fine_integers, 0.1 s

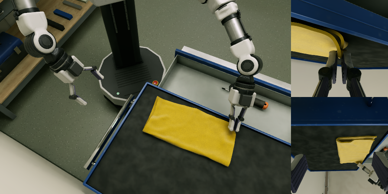R 660 -210 1117, 38 42 -83, -74 67 0, 96. L 885 229 1000, 63 -36 -69, 42 90 -9, 6. Camera 1087 -117 1766, -47 9 -88, 28 96 -5
65976,-20993,111693,-10503,23524,3265,9600,88464,22867,100036,4573,23076,-3216,626

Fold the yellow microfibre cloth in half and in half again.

65997,-20980,111678,-10500,23521,3266,9600,88551,22959,100030,4572,23082,-3220,412
